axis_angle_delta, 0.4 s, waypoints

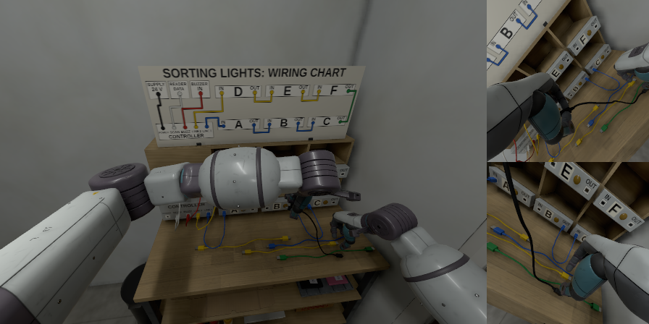R 622 -374 93, 0 0 -100, 99 12 0, 16, tips 21 32 153, 23 84 155, 9 54 93. L 601 -159 265, 3 17 -98, -99 15 0, 0, tips 25 -45 132, 27 -73 134, 9 -55 79. Base. Head 0 29. Camera 157 0 695, 88 0 -48, 0 -100 0

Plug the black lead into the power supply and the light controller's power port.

right position: 0.0 0.0 0.1; rotation: 0.47 -0.88 -0.01 0.1; gripper: 1.6; thumb: 0.0 0.0 0.0; index: 0.0 0.0 0.0; middle: 0.0 0.0 0.0
left position: 0.1 -0.9 1.0; rotation: -0.18 0.04 -0.98 0.8; thumb: 0.1 -0.4 -0.2; index: 0.1 0.5 -0.2; middle: 0.0 0.1 0.0
base: 0.0 0.0 0.0
